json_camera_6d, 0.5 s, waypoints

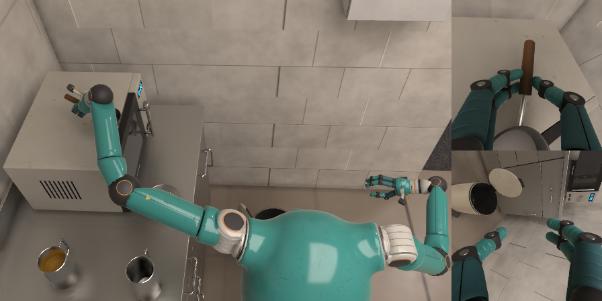R 586 153 1706, -86 9 50, -44 -64 -63, 59, tips 0 -39 146, 12 38 147, -12 38 147. L -502 -163 1486, -53 1 85, 45 -85 29, 11, tips 0 15 145, 12 -14 147, -12 -13 147. Camera 2309, -3 -62 -78
{"right": {"position": [0.586, 0.153, 1.706], "rotation": [-0.261, 0.761, -0.595, -0.435, -0.642, -0.631], "gripper": 0.059, "thumb": [0.000, -0.039, 0.146], "index": [0.012, 0.038, 0.147], "middle": [-0.012, 0.038, 0.147]}, "left": {"position": [-0.502, -0.163, 1.486], "rotation": [-0.719, -0.531, -0.448, 0.447, -0.847, 0.287], "gripper": 0.011, "thumb": [0.000, 0.015, 0.145], "index": [0.012, -0.014, 0.147], "middle": [-0.012, -0.013, 0.147]}}

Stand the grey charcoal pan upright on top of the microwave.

{"right": {"position": [0.586, 0.153, 1.706], "rotation": [-0.261, 0.761, -0.594, -0.435, -0.642, -0.631], "gripper": 0.060, "thumb": [0.000, -0.039, 0.146], "index": [0.012, 0.038, 0.147], "middle": [-0.012, 0.038, 0.147]}, "left": {"position": [-0.552, -0.128, 1.481], "rotation": [-0.732, -0.482, -0.482, 0.370, -0.875, 0.314], "gripper": 0.000, "thumb": [0.000, -0.009, 0.133], "index": [0.012, 0.006, 0.138], "middle": [-0.012, 0.013, 0.132]}}
